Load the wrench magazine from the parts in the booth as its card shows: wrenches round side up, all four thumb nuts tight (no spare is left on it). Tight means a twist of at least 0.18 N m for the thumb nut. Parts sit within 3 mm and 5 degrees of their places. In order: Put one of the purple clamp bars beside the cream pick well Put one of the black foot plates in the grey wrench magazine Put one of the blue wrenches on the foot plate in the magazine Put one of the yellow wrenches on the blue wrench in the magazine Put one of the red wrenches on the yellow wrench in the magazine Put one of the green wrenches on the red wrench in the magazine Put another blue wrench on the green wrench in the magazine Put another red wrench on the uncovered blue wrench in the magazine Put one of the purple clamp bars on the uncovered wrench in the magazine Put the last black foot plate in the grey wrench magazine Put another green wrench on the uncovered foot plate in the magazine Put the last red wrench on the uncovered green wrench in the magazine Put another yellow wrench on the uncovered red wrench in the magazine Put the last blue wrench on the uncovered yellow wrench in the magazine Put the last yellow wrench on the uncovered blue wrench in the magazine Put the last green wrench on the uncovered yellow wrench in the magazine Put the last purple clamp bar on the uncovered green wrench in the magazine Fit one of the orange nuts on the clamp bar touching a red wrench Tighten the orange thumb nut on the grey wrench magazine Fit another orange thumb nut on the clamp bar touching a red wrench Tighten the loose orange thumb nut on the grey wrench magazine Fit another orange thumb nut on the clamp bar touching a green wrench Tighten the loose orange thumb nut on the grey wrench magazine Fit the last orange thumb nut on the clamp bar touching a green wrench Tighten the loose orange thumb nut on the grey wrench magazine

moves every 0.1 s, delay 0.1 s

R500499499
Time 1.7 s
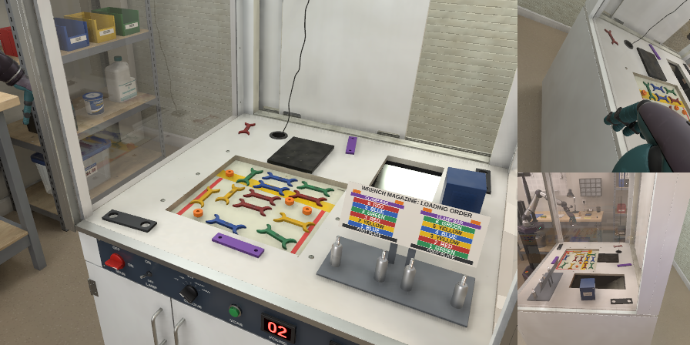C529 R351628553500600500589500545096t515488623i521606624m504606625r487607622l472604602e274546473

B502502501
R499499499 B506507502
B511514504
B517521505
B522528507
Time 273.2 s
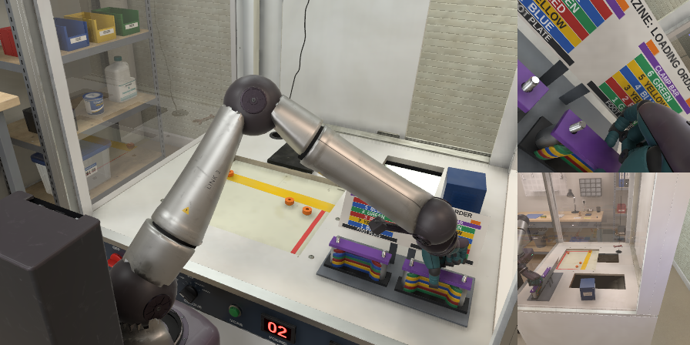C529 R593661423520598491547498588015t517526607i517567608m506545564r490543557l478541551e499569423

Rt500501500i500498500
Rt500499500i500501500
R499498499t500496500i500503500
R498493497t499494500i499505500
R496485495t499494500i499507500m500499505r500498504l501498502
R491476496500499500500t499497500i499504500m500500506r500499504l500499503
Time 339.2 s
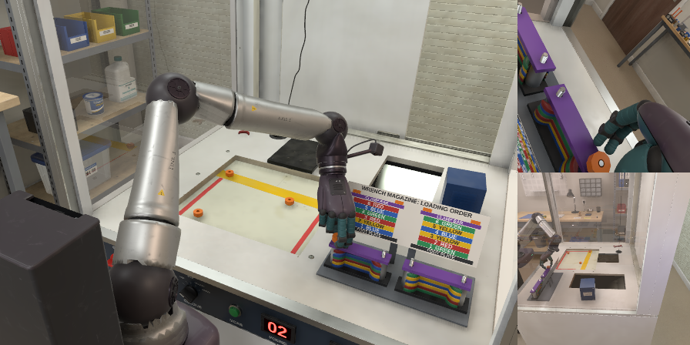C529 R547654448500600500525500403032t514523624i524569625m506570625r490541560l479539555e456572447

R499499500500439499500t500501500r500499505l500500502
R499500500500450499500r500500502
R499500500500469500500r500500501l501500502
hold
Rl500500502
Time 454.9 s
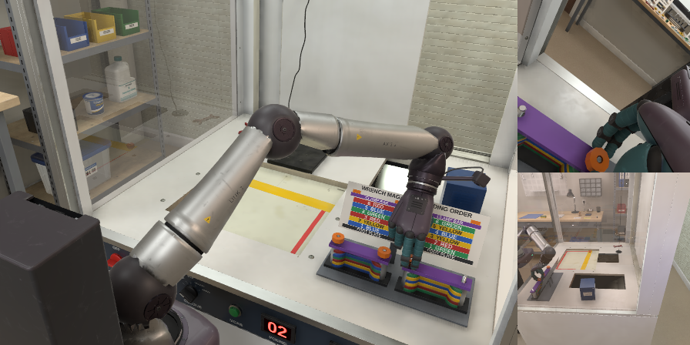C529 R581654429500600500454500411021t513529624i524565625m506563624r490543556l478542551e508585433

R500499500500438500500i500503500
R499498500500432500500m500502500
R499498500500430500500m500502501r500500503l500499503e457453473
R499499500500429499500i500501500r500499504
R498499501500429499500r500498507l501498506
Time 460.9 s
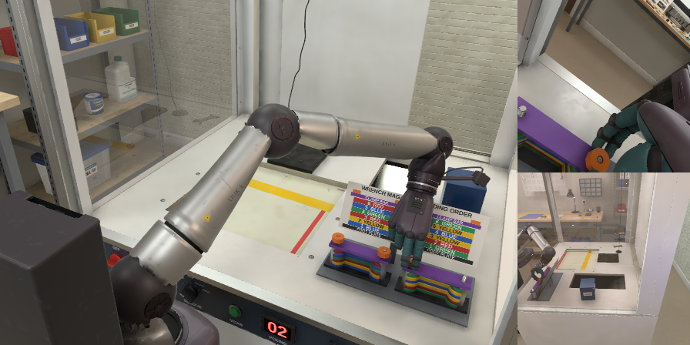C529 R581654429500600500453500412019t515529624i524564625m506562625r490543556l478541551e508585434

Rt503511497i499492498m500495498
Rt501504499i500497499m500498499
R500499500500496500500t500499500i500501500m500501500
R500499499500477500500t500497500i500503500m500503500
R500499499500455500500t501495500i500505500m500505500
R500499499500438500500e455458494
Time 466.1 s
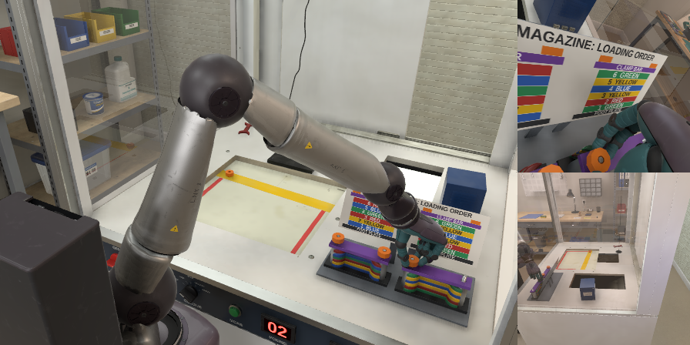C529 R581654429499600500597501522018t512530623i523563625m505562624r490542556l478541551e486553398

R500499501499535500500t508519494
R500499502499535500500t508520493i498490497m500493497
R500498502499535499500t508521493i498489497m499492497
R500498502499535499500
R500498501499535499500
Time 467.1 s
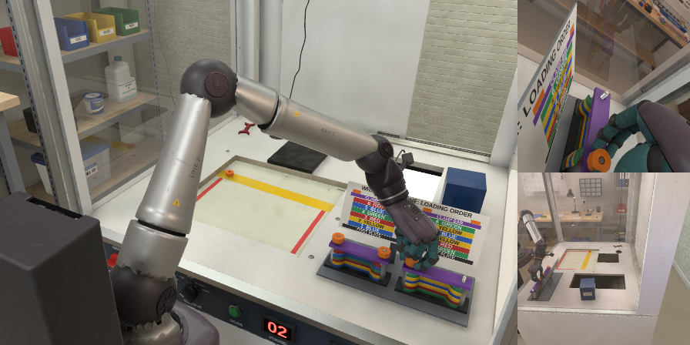C529 R582654429500600500569500427018t513530623i524562625m505563624r490543556l478542551e481566433

R499499499500535500500t508517495
R499499499500535501500t509516495
R499499499500535501500
R499499499500535501500t509517494i498491497m500491496
R499499499500535500500t509518494i498490497
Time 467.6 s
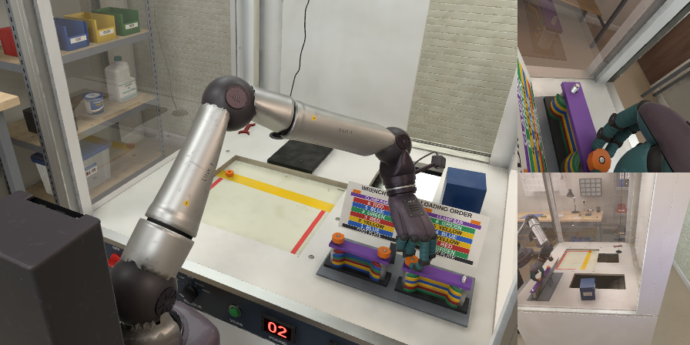C529 R582654430500600500523500403018t513530623i524563625m505564624r490543556l478542551e489575440

R499499499500535500500
R499499499500535500500
R498499498500535501500
R497499498500533501500
R497499499500524501500t513518494m500489495
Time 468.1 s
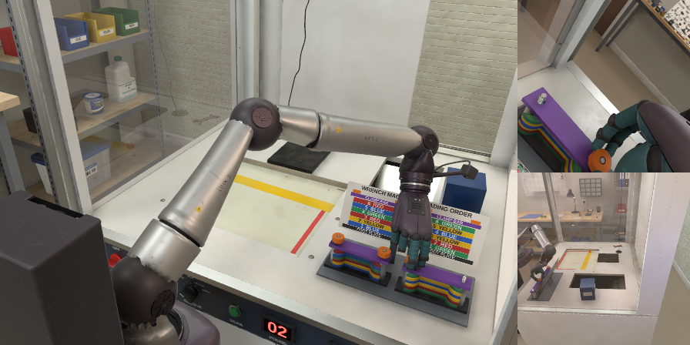C529 R582654429501600500472500404018t511530623i524562625m506565624r490543556l478542551e501586441

hold
hold
Rt513519494m499491496
hold
Ri497490496m500493497
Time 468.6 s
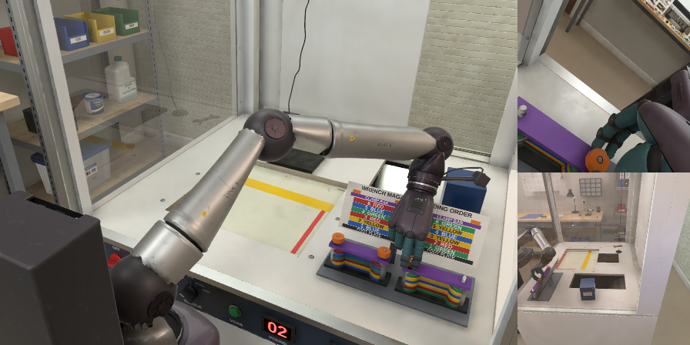C529 R581654429500600500453499412018t513530624i524563625m505562623r490543556l478542551e506590440

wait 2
R500499498500500499500t509515496i498491497m500495498
R500499498500495499500t503505499i500497499m500498499
R500499499500476500500t500499500i500501500m500501500
R500499499501455500500t500497500i500503500m500503500
R500498499500439500500t501496500i500504500m500504500
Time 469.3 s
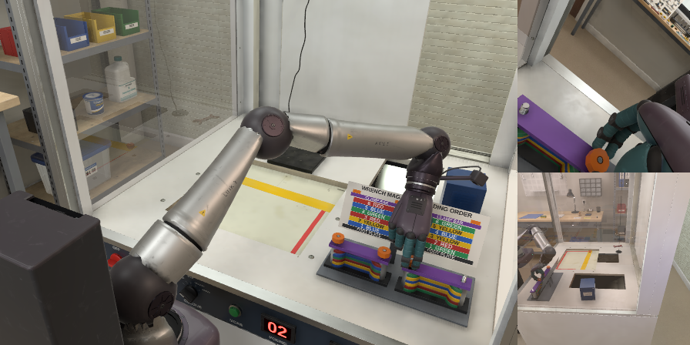C529 R581654429500600500461500408020t512528624i524564625m505563623r490543556l478542551e504588441

R499498499500433500500
R499499500499431500500
R499499500500431499500i500501500r500499502l500499501
R499500500500430499500t501499500i500501500m500501501r500500503
R498500500500432499500m501502501r500499503l501498505
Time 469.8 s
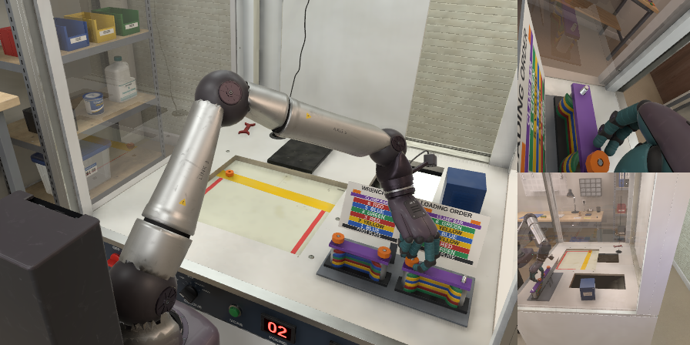C529 R582654429499600500553501415028t513525624i524568625m505567623r490543556l478541551e484569436

R498500501500438499500i500501500m501502501r501497504l500500504
R499499501500445499500t501500501r500497504l500499503
R500498500500453499500m500501501r500499504l500500502
R500497499501469498500m500501501r500500502
R500497499501484499500r500500502l501500502
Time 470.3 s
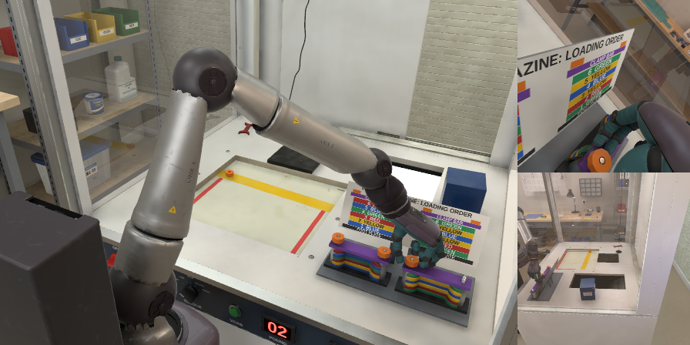C529 R582654429499600499599501488030t514524624i524569625m506569625r490539562l478540556e481555413

Rr500500502
Rl500500502
Rr500501502l500500501
Rl500500501
Rt500506500i500497501m500495500
R499499499500501499500
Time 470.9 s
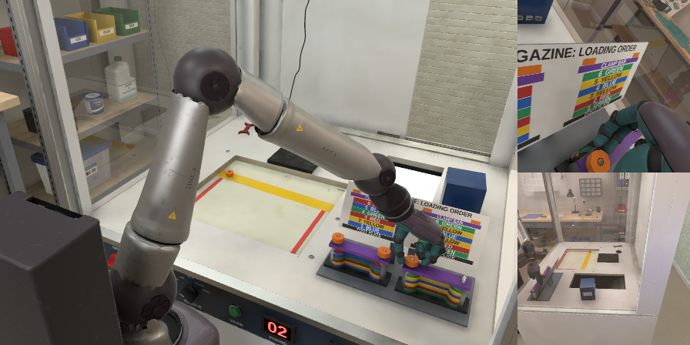C529 R582654429500600500600500502031t515524625i524569625m506570625r490540566l478540559e482554408

R499500499500502499500t500506500i500496500m500494500
R499500499500503500500t501505498m500498499
R500501499500509500500t502516495i499494498m500494497r500500498l501500499
R500501499500519500500t503525491i498490497m499490495r500500497l501500497
R500500500500527500500t504533486i498486495m499486493
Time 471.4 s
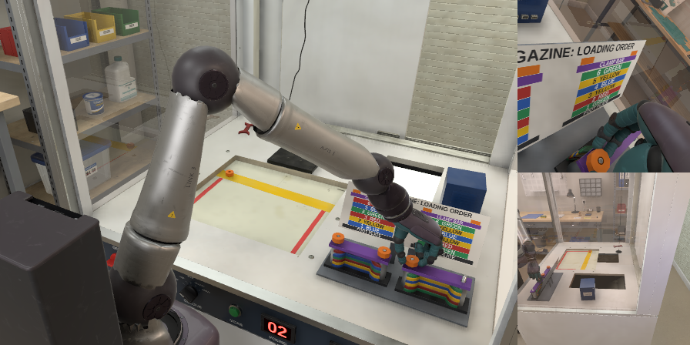C529 R581654429500600500600500498021t515528624i524565625m506564625r490540566l478540559e482554409

R500499500500532500500t505536483i498484494m499484492r500500497l501500497e494514537
R500499499500534500500t506535484m499483492r500500497
R500499498500535499500m499482492l500500498
R500499498499535500500t510532486i497487495r500500497l500500498
R500499497499535500500t511529489i497490497m500484494l500500498
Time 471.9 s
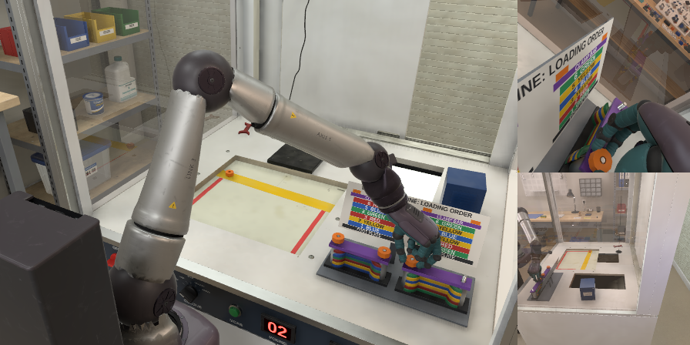C529 R581654430500600501589500455016t509532623i524561624m505565624r490540561l479540555e479560424

R499499497500535500500t513525491i498492497m500487495r500501497l500501498
R499499496500535500500t515521493i498494498m500489496l500501498
R498499496500535501500t517517495i498497499m499490496r500501498
R498499496500535501500t517513497i498498500m499491497l500501499
R498500496500536501500t516511497i498499499m499492497r499501499l500501499
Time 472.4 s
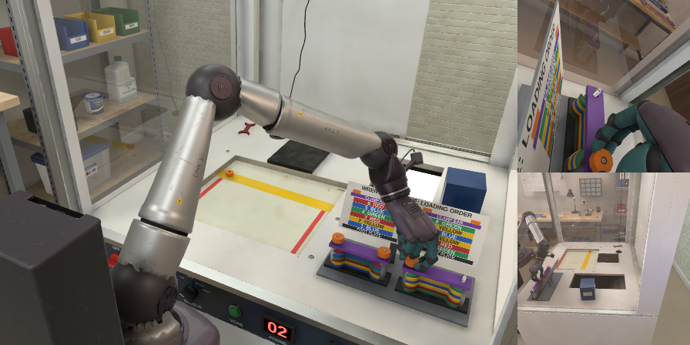C529 R582654430501600501552500414017t507532623i525561624m507566625r490541557l479541552e484571438

R498500497500536501500t515511498i498497499m499490497
R501500499500535501500i498494498m500495498r499501499
R502500500500534500500t515517495i498490497m500495498r500501499
R502500500500534500500t514521493i498489497m500495498
R502500499500535500500
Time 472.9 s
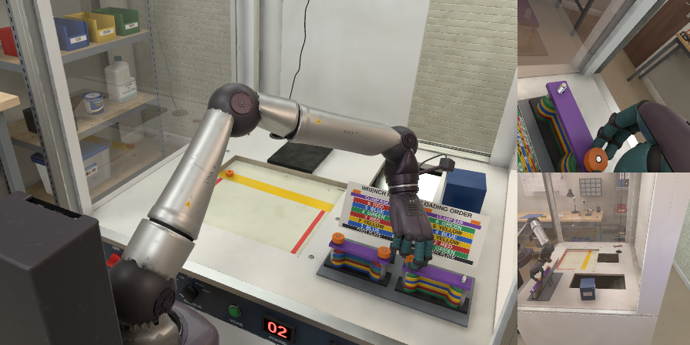C529 R581654429500600500507500400018t512530624i524564625m506562624r490542556l478542551e492579442

R502500498501535500500t512520493m500494497
R501500498501535501500t514518494r500501500
R500500498501529501500t515517495i497491497
Rt516516495m499494498
R502499498t516514496m500496499
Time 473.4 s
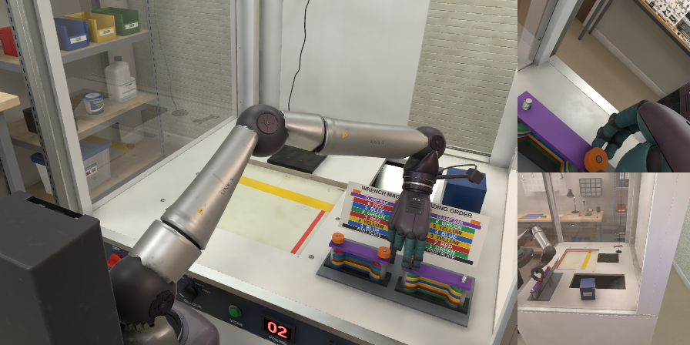C529 R581654430500600499456499410015t508533623i523564625m506560623r490543556l478542551e505590441

Rt515513497m500498500
Rt515512497m500499500
Rt514511497i499492497
Rt513510498i499493498m500499500
Rt512508498i499494498m500501500
Rt506504499i499497499m500500499
R503499497500501499500t500499500i499500500m500500499
Rt500498500i500502500m500502500
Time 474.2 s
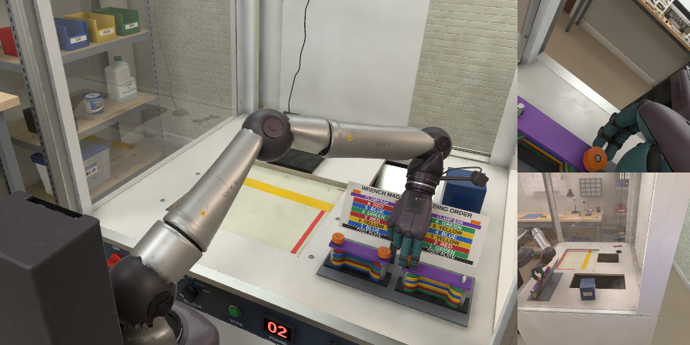C529 R581654430500600500453499412015t508533623i523565625m506561623r490543556l478542551e505590441

Rt501496500i500504500m500504500
R501495498501500500500t505492501i500507500m500508501r500498502l500499502
R501487499501499500500t508491501i500504500m501509501r500498504l500499503
R495481502501495500500t508493501m501506502r500497504l501497504
R488479506500490500500t504498500r500499506l501499505
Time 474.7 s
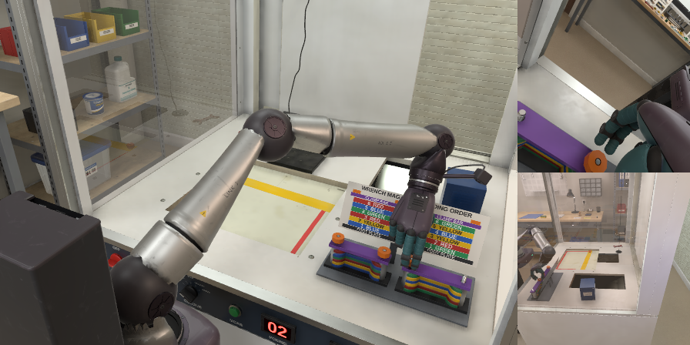C529 R582651429500600500453500412033t512523624i523571625m506570624r490541559l478541553e506590440

R478483511500484500500
R470489516500480500500t500501500r500500504l500500503
R465495518500478500500
R463498517500477500500r500500502l500500502
R464499517500476500500
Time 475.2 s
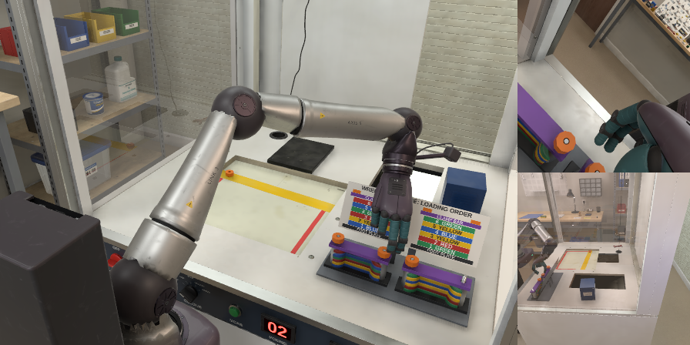C529 R571646435500600500477500403034t515523624i523571625m506571626r490540565l478539558e492580443

R464498517500476500500
R465499518500477500500
R465499518499477500500
R466500518499477500500
R466500519500477501500
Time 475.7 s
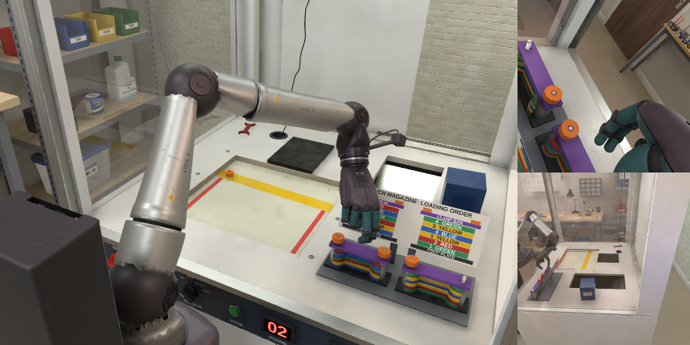C529 R554646444500600500516500401034t515523624i523571625m506571626r490540566l478539560e468567440

R466500519500477501500e470480480
R466499519500477500500
R466500520500477500500
R466501521500477500500
R468502523500477500500
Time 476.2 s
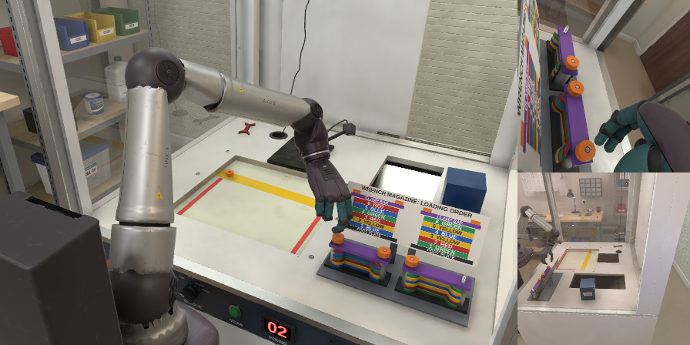C529 R541646452500600500546500411034t515523624i523571625m506571626r490540566l478539560e458561433

R470502524500477500500
R472502526500477500500
R473503528500477500500
R476504530500477500500
R478506531501477500500
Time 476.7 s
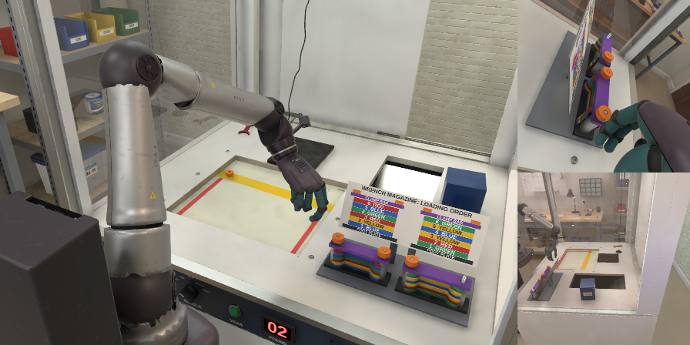C529 R528647464500600500574499432034t515523624i523571625m506571626r490540566l478539560e450556426

R480507532501477501500
R481507532501476500500
R482507532500477500500
R482507532500477500500
R483507534500477500500
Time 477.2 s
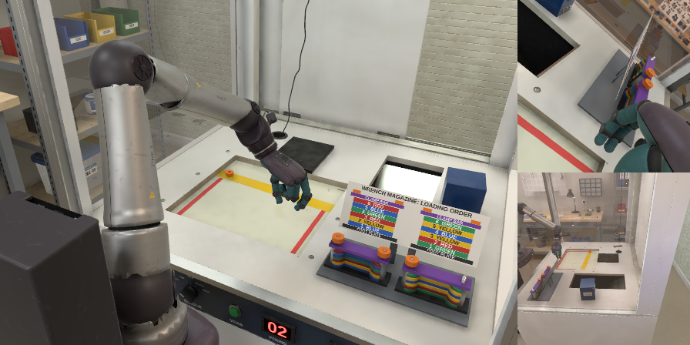C529 R520650479500600500592500462034t515523624i523571625m506571626r490540566l478539560e447556425

R483507535501477500500
R483507535501476500500
R483506535501476500500
R482506535500477500500
R483507534500477500500
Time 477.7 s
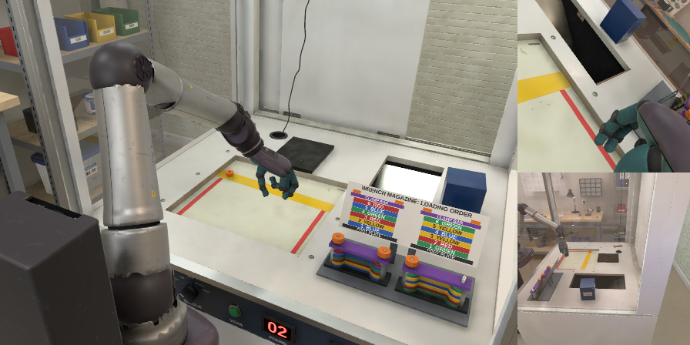C529 R513654494500600500600500496034t515523624i523571625m506571626r490540566l478539560e446557426

R483508534500477500500
R484507534501477500500
R484506534501477501500
R484506533501477501500
R484507533501477500500
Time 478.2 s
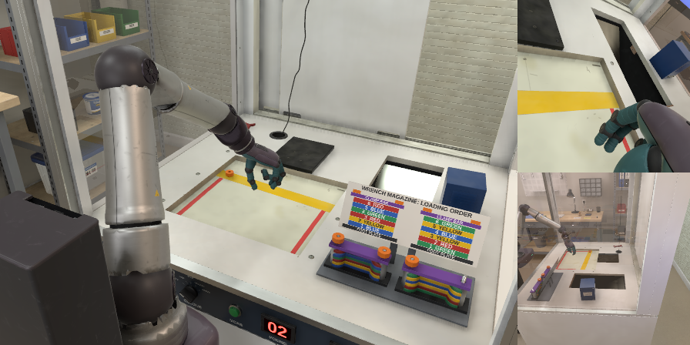C529 R505657510500600499595500531034t515523624i523571625m506571626r490540566l478539560e447559430

R483507534501477500500
R483507534501476500500
R482506533500476500500
R482506533501477500500
R482507533501477500500
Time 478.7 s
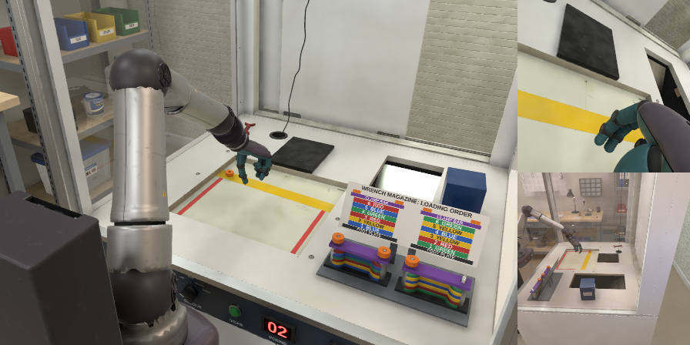C529 R498660525500600499578500562034t515523624i523571625m506571626r490540566l478539560e451562435

R483508534501477501500
R483507534501477501500
R483507533500477500500
R483506534501477500500
R483506534501477500500
